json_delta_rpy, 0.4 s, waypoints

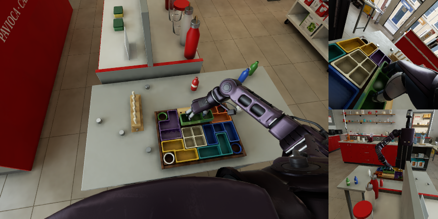R 392 -203 84, 0 -1 -100, -1 100 -1, 48, tips 13 10 107, 22 70 106, 1 71 106, -8 34 55, -18 33 50. Base. Camera 115 -13 699, 48 -7 -88, -15 -99 0

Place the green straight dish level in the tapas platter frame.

{"arm": {"position": {"x": -1.1, "y": -0.1, "z": -3.7}, "rotation": {"roll": 0.0, "pitch": 0.0, "yaw": -0.5}, "grip": 0.41, "thumb": {"thumb_x": 1.6, "thumb_y": 33.6, "thumb_z": -6.4}, "index": {"index_x": -1.5, "index_y": -15.5, "index_z": -1.8}, "middle": {"middle_x": 0.5, "middle_y": -15.1, "middle_z": -3.5}, "ring": {"ring_x": 0.0, "ring_y": 0.0, "ring_z": -0.2}, "little": {"little_x": 0.5, "little_y": -0.7, "little_z": 0.5}}}
